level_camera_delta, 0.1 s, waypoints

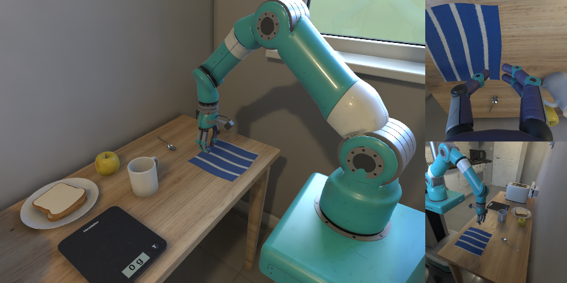R -13 467 711, 0 100 0, -59 0 -81, 18, tips 0 -17 122, 10 16 123, -10 16 123. Camera 564, 0 54 84, 100 0 0

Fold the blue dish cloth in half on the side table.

R500500499500500500502t500498501i500502500m500502500
